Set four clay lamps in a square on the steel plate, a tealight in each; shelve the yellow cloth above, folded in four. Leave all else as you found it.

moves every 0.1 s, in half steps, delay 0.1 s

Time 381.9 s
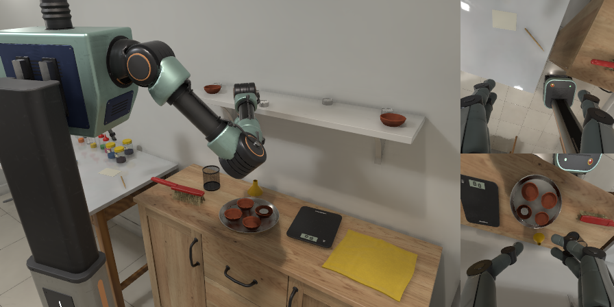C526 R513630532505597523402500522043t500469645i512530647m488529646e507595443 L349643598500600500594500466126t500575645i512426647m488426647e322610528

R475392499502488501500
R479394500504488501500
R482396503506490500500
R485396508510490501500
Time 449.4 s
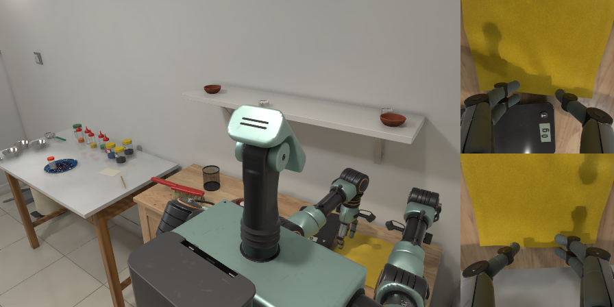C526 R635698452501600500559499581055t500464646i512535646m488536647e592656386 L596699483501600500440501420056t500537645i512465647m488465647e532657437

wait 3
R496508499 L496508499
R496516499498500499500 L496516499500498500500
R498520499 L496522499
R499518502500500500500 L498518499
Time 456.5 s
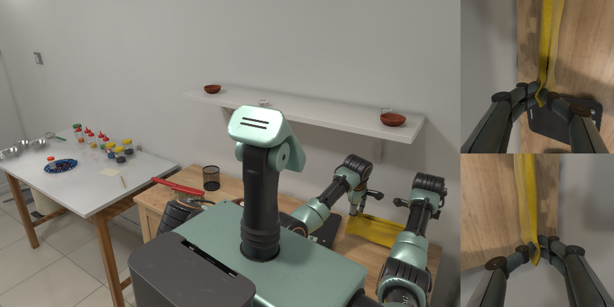C526 R649680470525591533554458573000t500491645i512507647m488508647e593653388 L610680500525591534446542427000t500511645i512495648m488495647e534654436

R506490508506500495500 L505492510
R503494505506500495500 L505494506506500495500
R503492505505500497500 L503492505506500495500
L499498502
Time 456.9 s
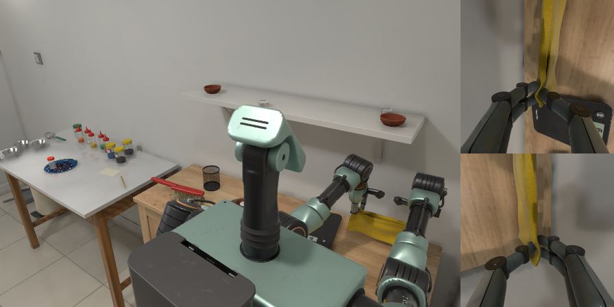C526 R651679472528589537552454571000t500491645i512507647m488508647e593653388 L612679502527588538447547429000t500511645i512495648m488495647e534653436

R500496500502500499500
L498498499
hold
hold
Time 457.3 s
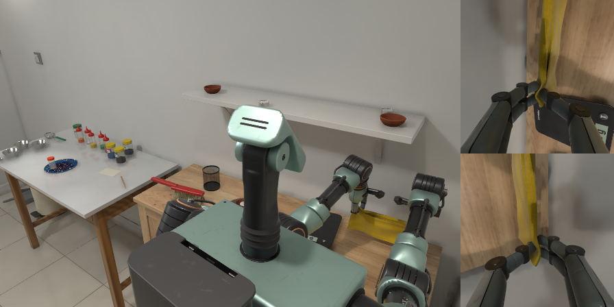C526 R651678473528588539552452571000t500491645i512507647m488508647e593654388 L612679503528588539448548430000t500511645i512495648m488495647e534654436

hold
hold
hold
hold
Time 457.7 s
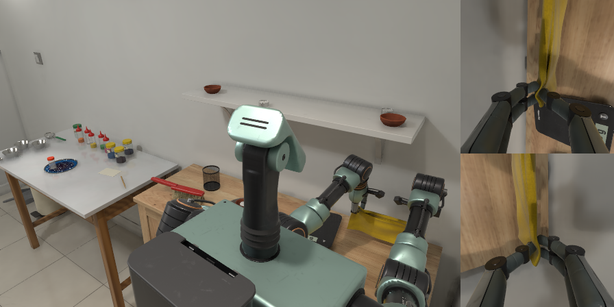C526 R651678473528588539552452571000t500491645i512507647m488508647e593654388 L612679503528588539448548430000t500511645i512495648m488495647e534654436

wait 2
R497500495498500499500 L495502494
R495504490498500501500 L492506491498502499500
R492510485497500503500 L491512489494502498500
R491512483495500503500 L489516486492502498500
R489514480495500503500 L488518484492502498500
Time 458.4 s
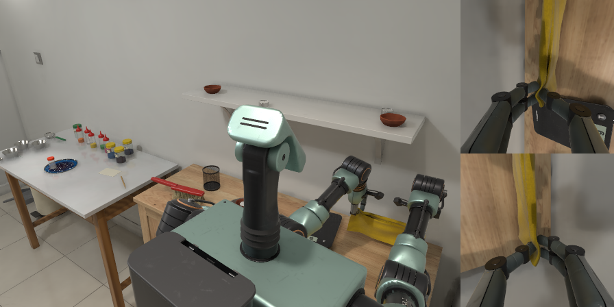C526 R650680471528588538553453571000t500491645i512507647m488508647e592655387 L611680502529588537447547429000t500511645i512495648m488495647e534656436

R487516480495500503500 L485518479490504499500
R485518475493500504500 L482516476487504502500
R481516473493500504500 L480518475486502504500
R479516471493500504500 L478518475486502504500
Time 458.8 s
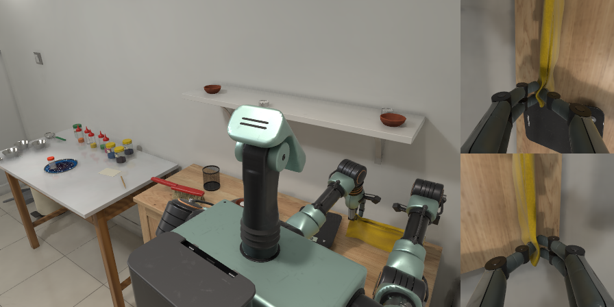C526 R648683467525591534554458573000t500491645i512507647m488508647e591658386 L609684497530591530446542427000t500511645i512495648m488495647e532659435

R479518471494500507500 L477518472484502504500
R481518472494500505500 L479516473484502504500
R481520472494500505500 L479518473485502502500
R481522472493500504500 L481520473487502502500
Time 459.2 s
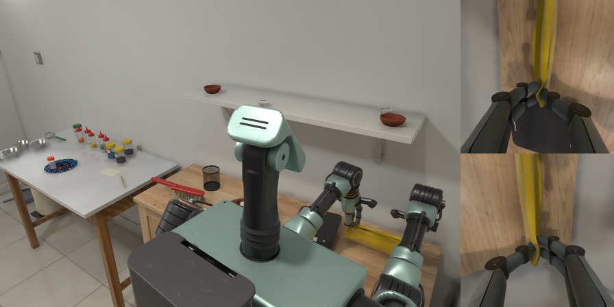C526 R644687462522593530555463575000t500491645i512507647m488508647e589663384 L605689492528594520444533424000t500511645i512495648m488495647e530662434

R481522473493500504500 L481520473487502500500
R481524473494500505500 L482522476487502500500
R482524476494500505500 L481522478487502500500
R482522476495500503500 L481524478489502501500
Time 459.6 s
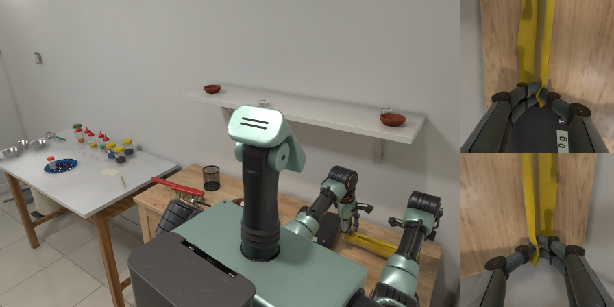C526 R641692456519595526556468576000t500491645i512507647m488508647e586668382 L601693487528596511443525422000t500511645i512495647m488495647e528666433

R482522476495498503500 L481522478489502501500
R484522477494498505500 L483522478489500503500
R486522477494500505500 L483520480489500503500
R485520479495502503500 L483520480489500501500
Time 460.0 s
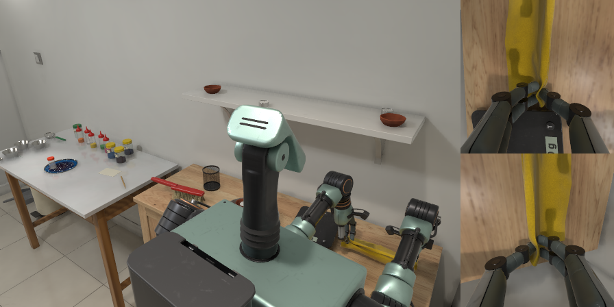C526 R637698452517596523556472578000t500491645i512507647m488508647e584672380 L598698482527596503442518421000t500511645i512495647m488495647e526669432

R485518479495500503500 L485518481490502499500
R487514481 L485512481492502500500
R489512482498500501500 L487510481494500500500
R489510482 L488506484494500498500
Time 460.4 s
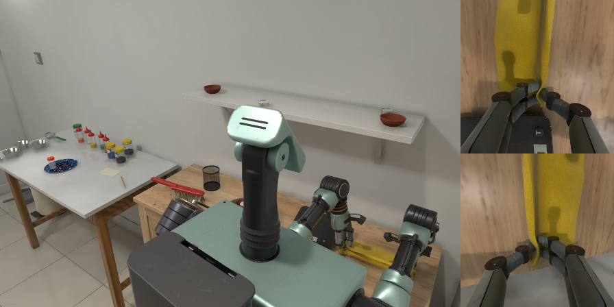C526 R635702448515597520557475578000t500491645i512506647m488508647e581675378 L595702478526596496441512420000t500511645i512495647m488496647e524672431

R490506485 L489504486494500498500
R489504486 L489502488494500498500
R493500490 L490502491496500499500
L493502494
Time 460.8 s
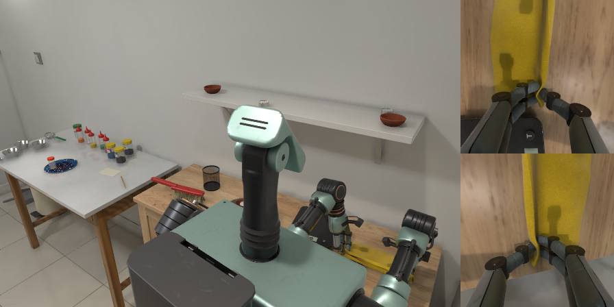C526 R633703445515597519557476578000t500491645i512506647m488508647e579678376 L593704476527596492441510420000t500511645i512495647m488496647e522675430

R497498495
L499498498
hold
Rt500521489 L497498497501500498500
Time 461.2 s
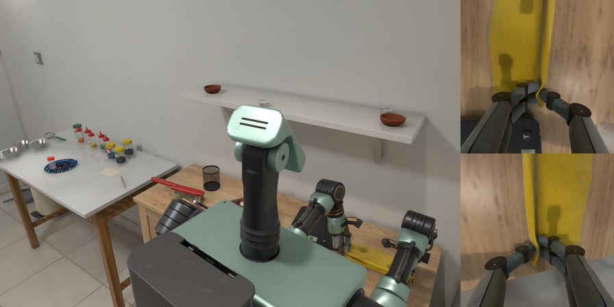C526 R632704444515597519557476578000t500491645i512506647m488508647e578678376 L592704475527596491441509420000t500511645i512495647m488496647e522675430

R499498496t500513493i500491495m500490495 L495498496499500498500t500487493i500509494m500508495
R496496493t500497498i500506498m500505498 L493498494497502495500t500502498i500493498m500492499
R495496490t500485500i500517500m500515500 L492496491495502494500t500513500i500482499m500481500
R491494487t500483500i500518500m500517500 L489496488494500492500t500515501i500480500m500480501
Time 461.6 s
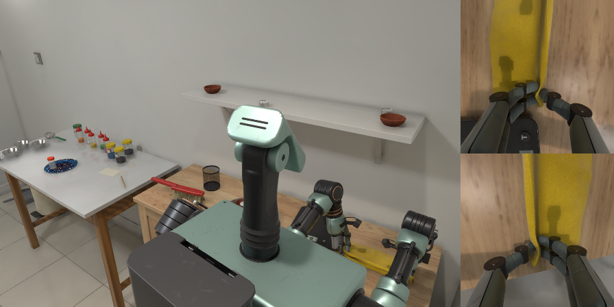C526 R632703443515597519557476578003t500489644i512509646m488510646e578679375 L592704474529595490441510420003t500512645i512492646m488492646e521676429

R490494485t500484501i500515501m500515501 L489494486493500490500t500514501i500483501m500483501
R488492484502500501500t500494500i500507500m500507500 L488496484493502490500t500506500i500493500m500493500
R489492486504500501500i500502500m500502500 L488494484491502489500t500501500
R488492484505498504500t500501500 L486496483491502487500i500501500m500501500
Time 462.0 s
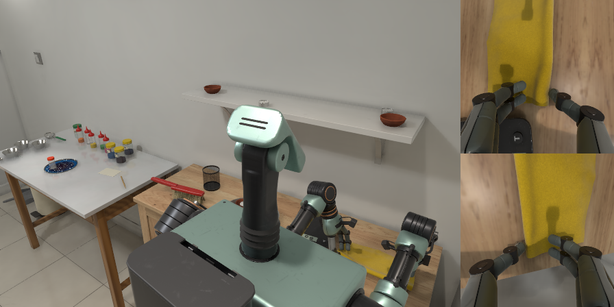C526 R630702441515597520557475578035t500473645i512525647m488525647e576680374 L590703471535592485441510420035t500527645i512475647m488475647e518679428

R489490482508498502500i500499500m500499500 L483490487496500486500
R489484482510498501500 L481484486500502485500
R490478485513498500500 L479474492506502485500
R491474487513498498500 L476470497512502487500
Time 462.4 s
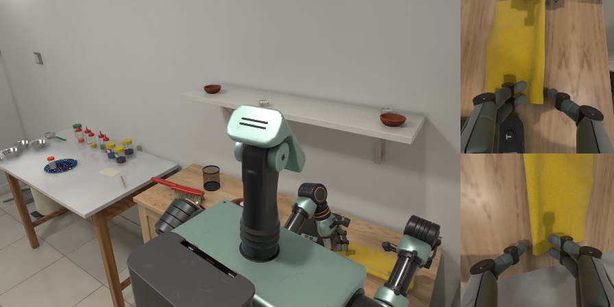C526 R628700438513596526557471577034t500474645i512525646m488525646e575683371 L587701469544588483442514420033t500526646i512475647m488475647e513683427

R494470492514498496500 L473468507516500488500
R495468496514498496500 L470466516520498489500
R498470501514498496500 L467468521519498491500
R499474502512498495500 L465472521519498493500
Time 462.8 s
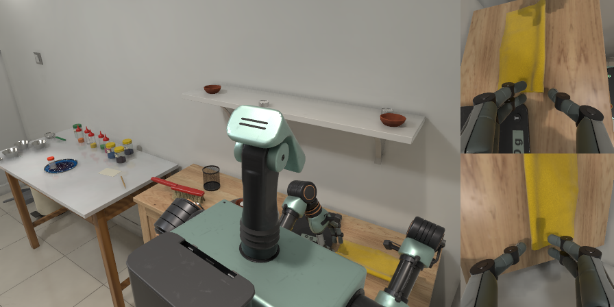C526 R627694437515592535555462575033t500474645i512524646m488524646e573685369 L582694471552585494444529422033t500526646i512475647m488475647e509687424

R501478502509498496500 L465476519518498497500
R504480501509500498500 L467478520516498501500
R506482502507500498500 L469482520514496502500
R504484501505500497500 L471484521514496502500
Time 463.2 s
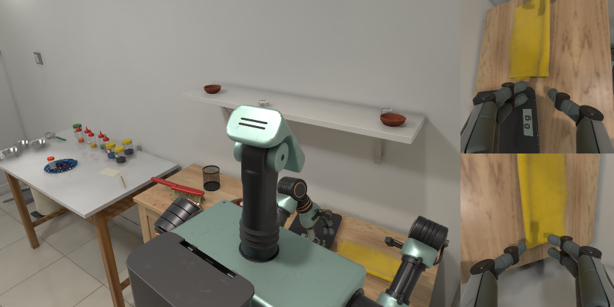C526 R628690437517589542553456572033t500474645i512524646m488524646e574686368 L575690476553584505445539426033t500526646i512475647m488475647e505689425

R503486503505500497500 L472486517512496503500
R503488505 L475488515510496503500
R503490505502500499500 L477490514510496503500
R501492502502498499500 L479494515510496503500
